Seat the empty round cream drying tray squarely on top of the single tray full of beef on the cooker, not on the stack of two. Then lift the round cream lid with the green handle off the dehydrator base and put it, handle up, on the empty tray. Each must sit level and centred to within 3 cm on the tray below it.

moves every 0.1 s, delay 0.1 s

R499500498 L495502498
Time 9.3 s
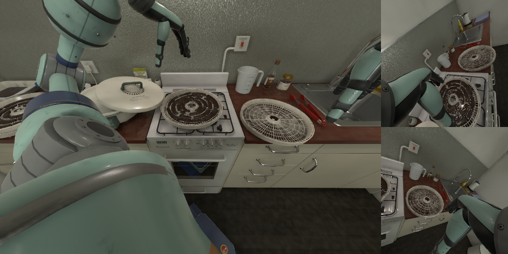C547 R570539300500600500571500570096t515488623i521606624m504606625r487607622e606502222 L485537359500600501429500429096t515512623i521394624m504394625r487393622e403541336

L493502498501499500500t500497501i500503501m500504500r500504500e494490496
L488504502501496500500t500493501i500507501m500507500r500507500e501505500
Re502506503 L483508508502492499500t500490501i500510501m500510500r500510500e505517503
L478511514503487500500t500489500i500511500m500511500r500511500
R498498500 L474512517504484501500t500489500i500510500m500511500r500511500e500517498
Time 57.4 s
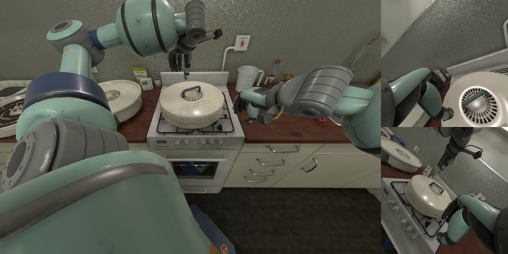C547 R541572330504597524468479592033t515523624i521571625m504571626r488572621e606532239 L489557383494599515548516414046t515484624i521422626m504422625r487422622e420524345

L499499499
hold
hold
hold
hold
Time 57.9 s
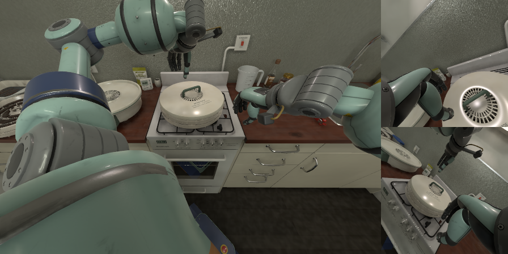C547 R541572330504597524468479592033t515523624i521571625m504571626r488572621e606532238 L489557383493599514549516414046t515484624i521422626m504422625r487422622e420523345

hold
hold
hold
hold
hold
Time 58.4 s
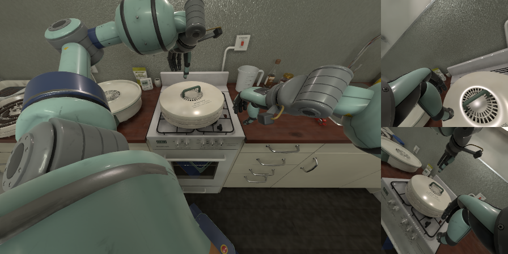C547 R541572330504597524468479592033t515523624i521571625m504571626r488572621e606532238 L489557383493599514549516414046t515484624i521422626m504422625r487422622e420523345

done
